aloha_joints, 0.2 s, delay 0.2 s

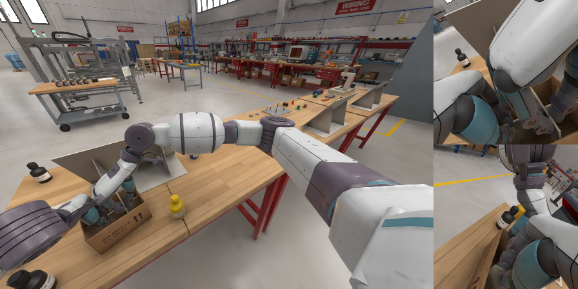R joints 103 37 -80 107 101 -59 -37, 624 49 965, 3 7 -100, -17 98 6, 0, tips 22 49 153, 31 67 155, 6 68 154. L joints 84 52 -67 132 33 -86 89, 638 124 930, 9 -19 -98, -97 -23 -5, 0, tips 22 -49 153, 30 -67 154, 6 -68 154. Torso joints 439. Base. Head -34 34. Camera 208 -50 1412, 68 -46 -57, -56 -83 0
[1.462, 0.911, -1.177, 2.296, 0.573, -1.504, 1.552, 0.00, 0.022, -0.049, 0.153, 0.030, -0.067, 0.154, 0.006, -0.068, 0.154, 1.799, 0.653, -1.392, 1.872, 1.759, -1.036, -0.642, 0.00, 0.022, 0.049, 0.153, 0.031, 0.067, 0.155, 0.006, 0.068, 0.154, 0.439, 0.000, 0.000, 0.000, -0.599, 0.602]

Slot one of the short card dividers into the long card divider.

[1.462, 0.911, -1.178, 2.296, 0.573, -1.503, 1.552, 0.00, 0.022, -0.065, 0.147, 0.029, -0.056, 0.150, 0.007, -0.061, 0.151, 1.791, 0.655, -1.411, 1.869, 1.752, -1.016, -0.654, 0.00, 0.025, 0.063, 0.148, 0.029, 0.055, 0.150, 0.006, 0.063, 0.152, 0.440, 0.000, 0.000, 0.000, -0.598, 0.602]
